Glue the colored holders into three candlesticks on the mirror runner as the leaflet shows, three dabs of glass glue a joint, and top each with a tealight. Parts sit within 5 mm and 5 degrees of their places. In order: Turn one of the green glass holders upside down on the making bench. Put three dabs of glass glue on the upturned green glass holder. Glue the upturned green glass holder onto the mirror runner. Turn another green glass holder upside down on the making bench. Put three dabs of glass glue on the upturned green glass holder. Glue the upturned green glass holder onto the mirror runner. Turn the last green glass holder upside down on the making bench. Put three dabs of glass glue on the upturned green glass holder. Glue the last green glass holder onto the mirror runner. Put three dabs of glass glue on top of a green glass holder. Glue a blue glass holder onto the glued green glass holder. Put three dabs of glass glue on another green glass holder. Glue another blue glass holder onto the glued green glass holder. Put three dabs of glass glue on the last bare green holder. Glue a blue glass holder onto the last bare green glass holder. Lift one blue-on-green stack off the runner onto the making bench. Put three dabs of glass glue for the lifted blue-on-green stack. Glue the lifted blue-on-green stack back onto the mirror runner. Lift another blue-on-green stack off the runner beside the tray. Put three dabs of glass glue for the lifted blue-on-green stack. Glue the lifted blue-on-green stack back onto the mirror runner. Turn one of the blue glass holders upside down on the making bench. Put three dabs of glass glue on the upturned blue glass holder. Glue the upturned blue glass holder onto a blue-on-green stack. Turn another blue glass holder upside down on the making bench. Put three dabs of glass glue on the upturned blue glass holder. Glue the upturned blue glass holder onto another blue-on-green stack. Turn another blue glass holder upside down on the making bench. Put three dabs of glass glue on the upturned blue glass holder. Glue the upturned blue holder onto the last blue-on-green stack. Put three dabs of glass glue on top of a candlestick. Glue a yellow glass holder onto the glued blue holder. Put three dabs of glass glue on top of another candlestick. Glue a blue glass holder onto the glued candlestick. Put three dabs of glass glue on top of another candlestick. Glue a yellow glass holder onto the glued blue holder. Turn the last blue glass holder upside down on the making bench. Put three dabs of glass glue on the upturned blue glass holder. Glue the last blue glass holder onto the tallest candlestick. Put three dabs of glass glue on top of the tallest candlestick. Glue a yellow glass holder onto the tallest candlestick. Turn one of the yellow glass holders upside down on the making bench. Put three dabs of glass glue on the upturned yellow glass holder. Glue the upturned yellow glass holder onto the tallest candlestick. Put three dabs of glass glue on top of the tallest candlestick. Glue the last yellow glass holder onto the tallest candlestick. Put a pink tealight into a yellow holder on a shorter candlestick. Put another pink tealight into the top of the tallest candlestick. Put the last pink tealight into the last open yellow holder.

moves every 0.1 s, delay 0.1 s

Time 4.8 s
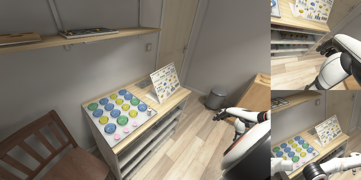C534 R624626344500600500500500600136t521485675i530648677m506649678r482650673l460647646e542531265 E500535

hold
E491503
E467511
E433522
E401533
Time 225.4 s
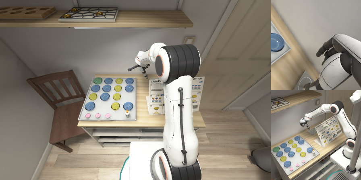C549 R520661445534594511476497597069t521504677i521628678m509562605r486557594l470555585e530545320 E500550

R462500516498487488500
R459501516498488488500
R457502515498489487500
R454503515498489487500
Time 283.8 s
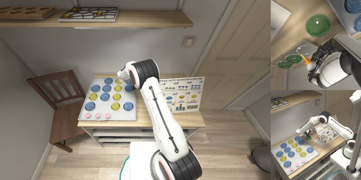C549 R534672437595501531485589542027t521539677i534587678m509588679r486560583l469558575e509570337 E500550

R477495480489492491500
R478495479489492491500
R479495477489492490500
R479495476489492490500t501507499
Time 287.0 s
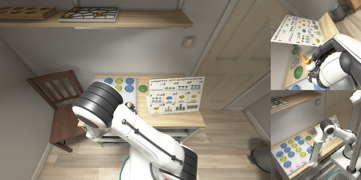C549 R489674362519524595594523475027t522539677i534587678m509588678r486560583l469558575e477559294 E500550

R495509487490495489500
R497509489492496490500
R498512492494497493500
R499514496496498496500
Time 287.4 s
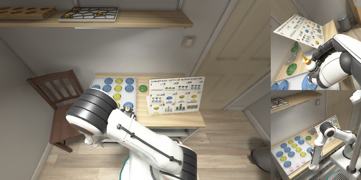C549 R487679356517535592598503481027t522539677i534587678m509588678r486560583l469558575e474562291 E500550

R500516499
R500517500
R501515501
R502512500
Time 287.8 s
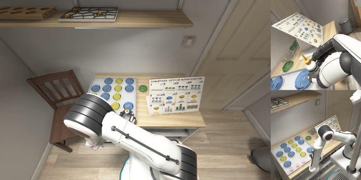C549 R486686355517538591598499482027t522539677i534587678m509588678r486560583l469558575e469568292 E500550

R501508500
R500504500
hold
hold
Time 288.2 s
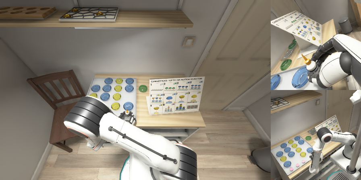C549 R486690355517538591598499482027t522539677i534587678m509588678r486560583l469558575e467571292 E500550

hold
R501500499
hold
R501501500
hold
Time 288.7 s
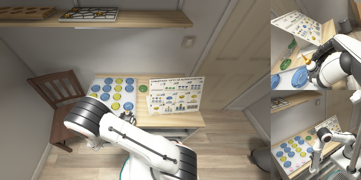C549 R486691355517538591598499482027t522539677i534587678m509588678r486560583l469558575e467571292 E500550

hold
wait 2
R501501500
R501502500
R501503500
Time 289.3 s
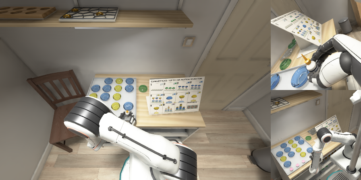C549 R486691355517538591598499482027t522539677i534587678m509588678r486560583l469558575e467572293 E500550

R501502500
R501499500
hold
hold
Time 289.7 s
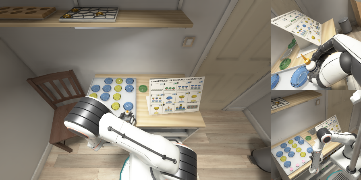C549 R486692355517538591598499482027t522538677i534587678m509588678r486560583l469558575e467572293 E500550

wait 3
Rt500506498
Rt500503500i500499500m500498500
Rt500499500i500501500m500501500
Rt500499500
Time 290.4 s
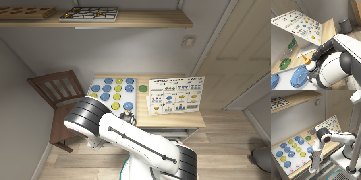C549 R486692355517538591598499482028t522538677i534587679m509588679r486560583l469558575e467572293 E500550

Rt500499500i500502500m500502500
Rt500498500i500503500m500503500
Rt500496500i500505500m500505500r500500501
Rt500492500i500512500m500511500r500498504l500499502
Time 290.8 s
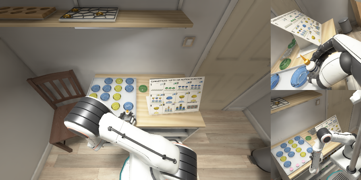C549 R486692355517538591598499482033t522536677i534590678m509591679r486560583l469558575e467572293 E500550

Rt500488499i499516499m500515499r500497505l499500504
Rt500488499i499515499m500515499r500498505l501498507
Rt500494500i500509500r500498504
Rt500499500r500500503l501498504
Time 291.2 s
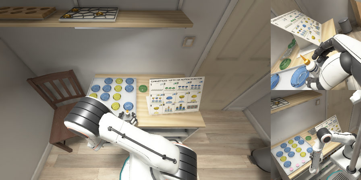C549 R486692355517538591598499482064t522523676i533607678m509608678r486557589l469557581e467572293 E500550

Rr500500503l500500502
Rr500500503l500500502
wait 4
R501499500
hold
hold
R501497497t500498500i500502500m500502500
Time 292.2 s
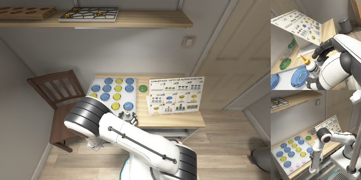C549 R486692355517538591598499482065t522523677i534610678m509610678r486557593l469556585e467572293 E500550

R500495494t500493500i500507500m500507500
R498491489t500487500i500513500m500512500
R497487484t500484500i500516500m500516500
R496483480501499500500t500488500i500512500
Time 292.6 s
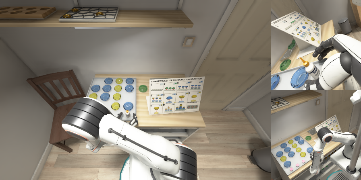C549 R485689352517538591598499482085t522513677i534620678m509620678r486557593l469556585e467570290 E500550

R495481479502499501500
R491479481505499504500
R488478485508498506500t500499500
R485476489510497508500
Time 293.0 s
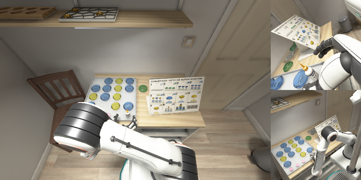C549 R482680343513534593599504485103t522504677i534629678m509629678r486557593l469556585e470564282 E500550

R484476492511496510500
R483476493512496512500
R483476494513496512500
R485478494512497512500
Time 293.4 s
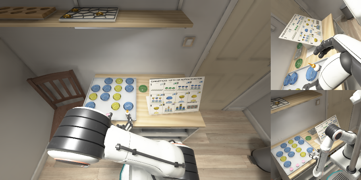C549 R473669340503519598597522492104t521504677i534629678m509629678r486557593l469556585e474558276 E500550

R485480495510497513500
R486481496510497515500
R487483498509498515500
R488484501508499515500
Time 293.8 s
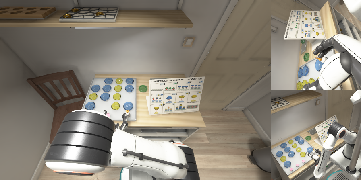C549 R466659338497504600591542501104t521504677i534629678m509629678r486557593l469556585e477553272 E500550

R488486503507499515500
R490489505506500516500
R491491508505501516500
R493493511504502516500
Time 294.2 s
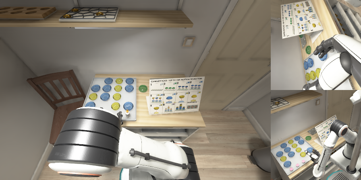C549 R461653340498493600578562507104t521504677i534629678m509629678r486557593l469556585e481550271 E500550

R494495512503502516500
R494497514502502516500
R495498517501503517500
R496500519501504516500
